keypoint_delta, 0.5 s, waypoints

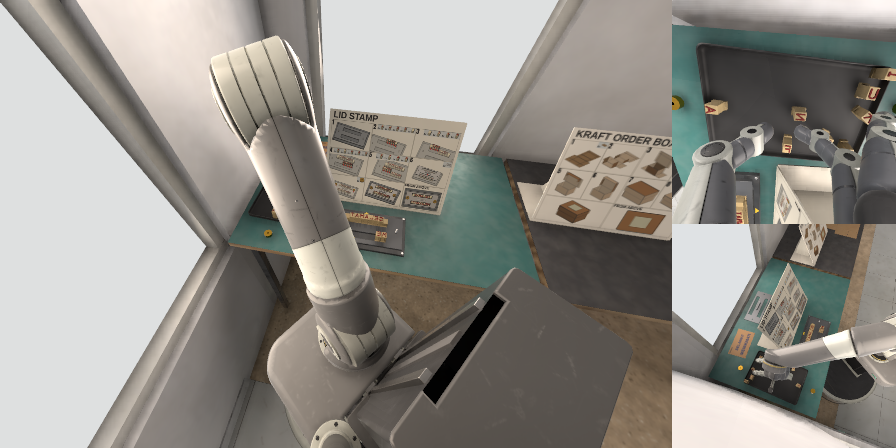R -175 596 641, 0 100 -1, 18 1 98, 27, tips 0 -27 176, 30 116 164, 0 24 178, -30 124 157. Base. Head -42 54. Camera 678, 0 81 59, 100 0 0

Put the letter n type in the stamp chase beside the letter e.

R498509526500501507499500498t500500500i500507494m500499500r500500500 B500500500
